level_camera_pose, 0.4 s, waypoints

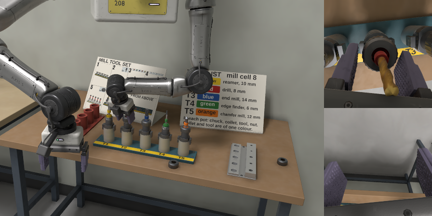R -230 496 780, 0 100 -1, -100 0 -2, 94. L -119 593 1322, 21 91 35, 86 0 -51, 50. Base. Camera 736, 2 38 93, 100 -6 0
R442624445500600499400500498094 L470648580521591535586500449050 B500500500

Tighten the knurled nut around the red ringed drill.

L473648580488592538595500530034
